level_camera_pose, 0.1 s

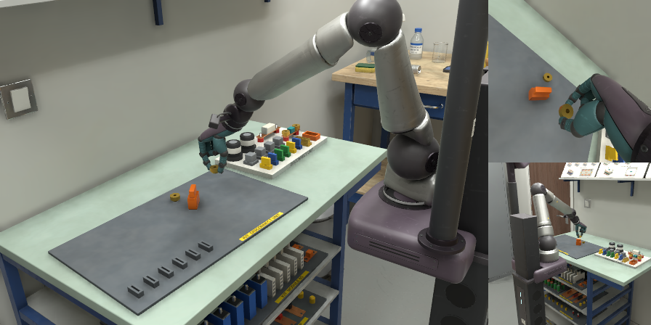R -101 541 1168, 0 100 0, -81 0 59, 12, tips 15 27 124, 16 63 125, 7 44 63, -10 42 56, -22 41 51. Base. Camera 654, -2 41 91, 100 4 0
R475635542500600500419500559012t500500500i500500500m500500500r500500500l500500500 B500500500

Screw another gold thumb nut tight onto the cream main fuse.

R479635558500600501419500559000t501512497i502489497l501500500
